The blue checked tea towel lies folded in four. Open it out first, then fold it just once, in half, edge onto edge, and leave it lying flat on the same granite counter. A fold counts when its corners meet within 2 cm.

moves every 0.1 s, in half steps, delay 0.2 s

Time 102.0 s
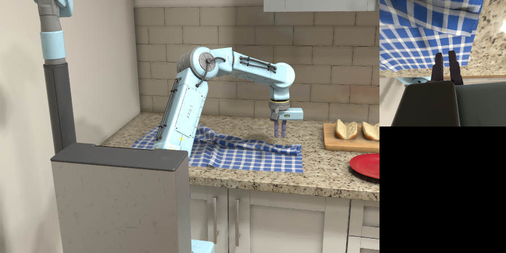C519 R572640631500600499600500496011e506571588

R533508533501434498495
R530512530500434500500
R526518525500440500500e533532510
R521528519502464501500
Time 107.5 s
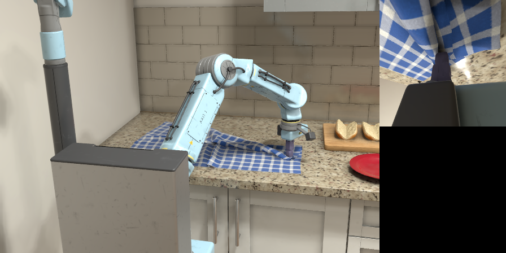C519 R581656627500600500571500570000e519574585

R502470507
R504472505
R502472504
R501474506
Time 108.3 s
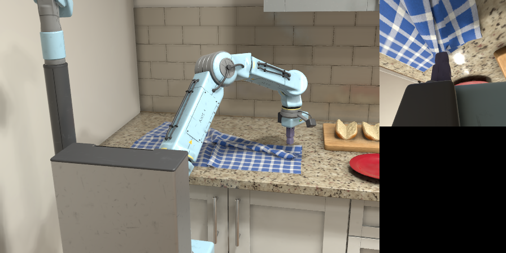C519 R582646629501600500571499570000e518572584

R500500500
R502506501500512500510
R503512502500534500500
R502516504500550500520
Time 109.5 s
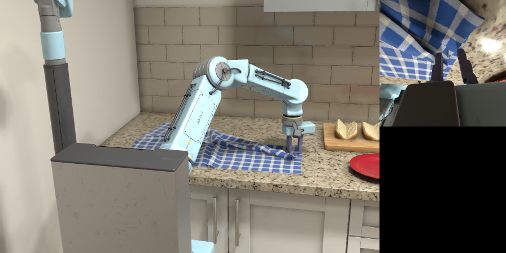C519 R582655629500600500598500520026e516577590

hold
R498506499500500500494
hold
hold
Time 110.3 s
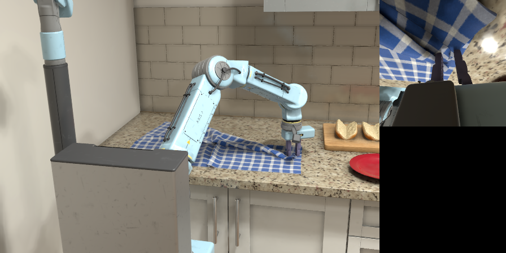C519 R582657628500600501598500520020e516577590

hold
R500506500500500500495
hold
hold
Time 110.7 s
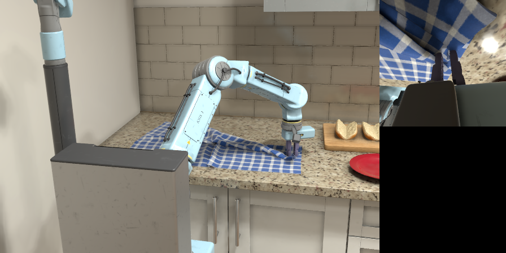C519 R582657628500600500598500520007e516577590

hold
R500506500500500500494
hold
hold
hold
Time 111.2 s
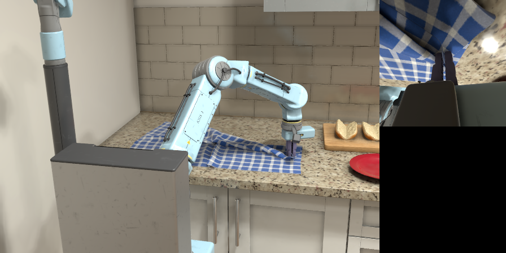C519 R582657628500600500598500519002e516577590

hold
R498504499
R498502499
R500502500
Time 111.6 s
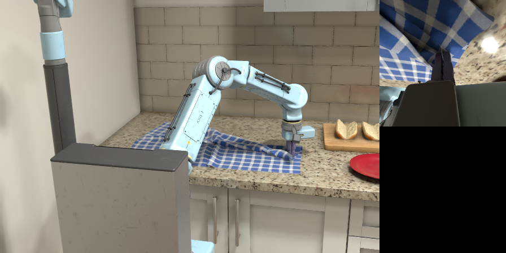C519 R582657628500600500598500519002e516577590

R502496501
R500486503
R502476504
R502472507
R502472507
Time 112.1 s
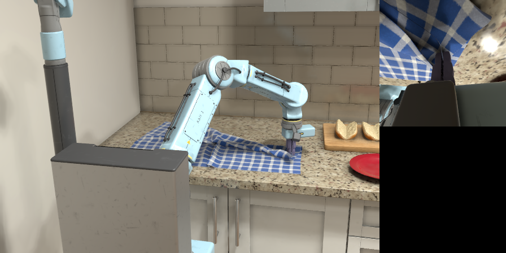C519 R582654628500600500598500519002e516576589

R501472506
R504472505
R504474505
R501480506
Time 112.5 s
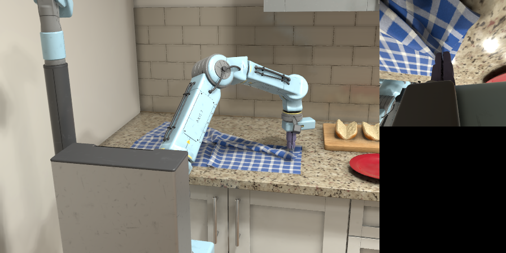C519 R582649629500600500598500519002e516576589

hold
R500498500
hold
hold
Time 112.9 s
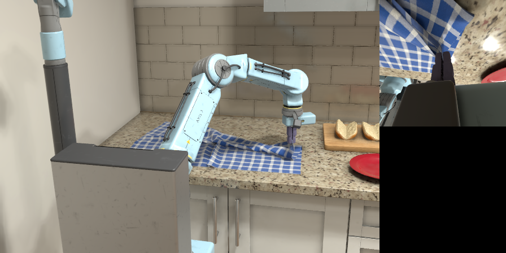C519 R583645630500600500598500520002e516575588

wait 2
R509486512505494494500
R520470526510486487500
R532450540516480482500
R541438555520478477500
R545432570521478476500e511510506
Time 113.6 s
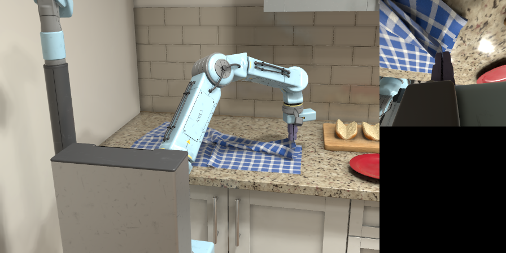C519 R585641634505600505596493526002e517574587

R544436580521480476500
R547452590520482475500
R550466592520482475500
R553488599520482475500
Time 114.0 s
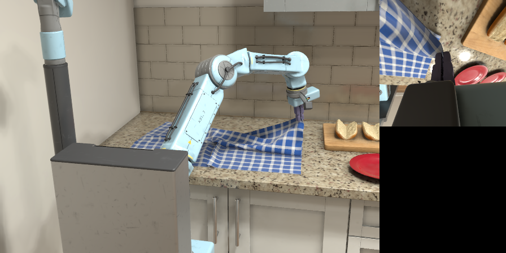C519 R595627649520595522588472538002e521579589

R553508599521482473500
R551530595522482472500
R547550587521482473500
R539566571517484475500
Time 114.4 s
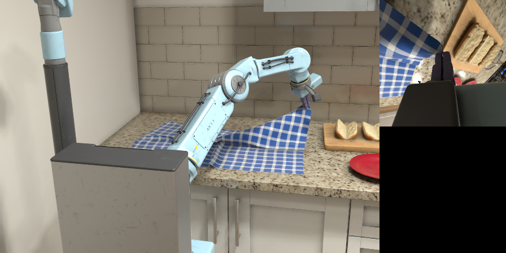C519 R606625670534586538575451544002e531594595

R533576556510486477500
R519576537504488485500
R512570524500490490500
R507556513498492493500
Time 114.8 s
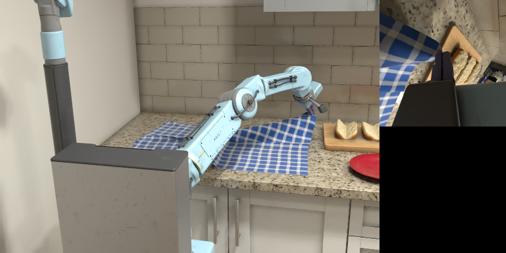C519 R613639684542575550560435546002e536608599

R504546508496494495500
R502530504
hold
hold
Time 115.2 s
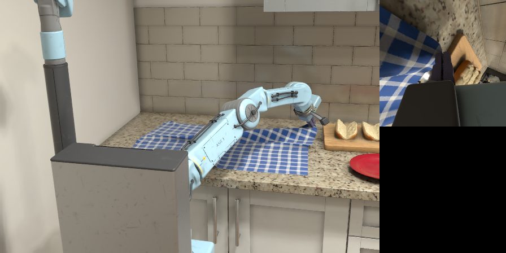C519 R615651686543574551555433550002e537613601

hold
R500500500500500500513
R500498500
hold
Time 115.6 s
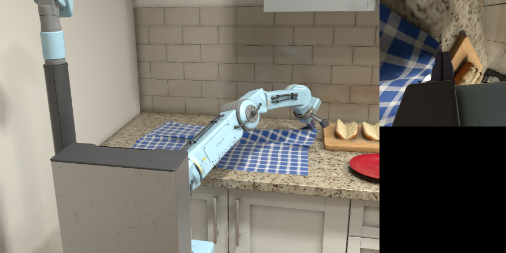C519 R615651687543574551555433550003e537613601

hold
hold
R500498500
R500496500500500500504
R501494498
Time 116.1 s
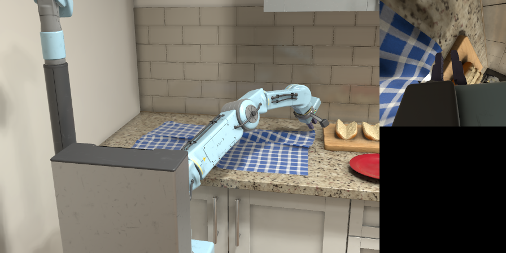C519 R615651687543574552555433550015e537613601

R500488497500500500503
R493476492
R485462486
R480448477
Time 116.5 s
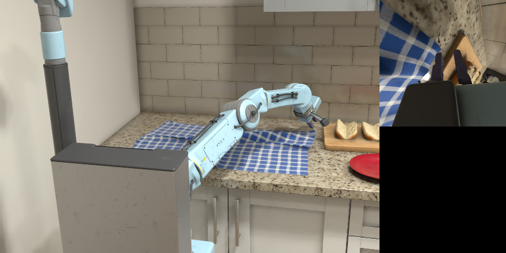C519 R614649686543574551555433550020e536610600

R477446464498508506505
R470456444491526521500e459444494
R464472429486542532500
R460480421483550538500
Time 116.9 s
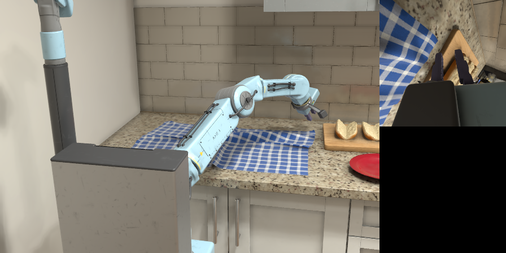C519 R611640681543575550557434549025e532599598

R460486414482552539505
R459488413482552539500
R456488413484552541503
R458490414483552542500
